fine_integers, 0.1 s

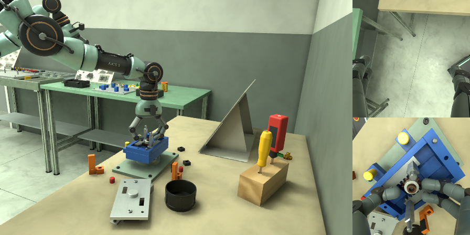R 583 -205 91, 0 0 -100, 100 -3 0, 31, tips 0 -25 129, 12 23 130, -12 23 130. L 462 260 340, 47 0 -88, -62 -71 -33, 126, tips 0 75 145, 12 -74 147, -12 -74 147. Base. Camera 253 -966 418, 48 83 -28, 87 -49 5
58337,-20489,9127,-22554,-21861,-3,3111,0,-2491,12947,1152,2324,13030,-1152,2336,13033,46208,26007,33972,-26657,10964,-6655,12610,0,7514,14545,1151,-7407,14654,-1152,-7407,14654,0,0,0

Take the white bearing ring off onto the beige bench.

58281,-20497,8197,-22567,-21866,-19,3128,0,-2484,12944,1151,2353,13042,-1152,2365,13045,46193,26002,33977,-26650,10967,-6638,12610,0,7516,14543,1151,-7410,14652,-1151,-7410,14652,-3,-2,-2
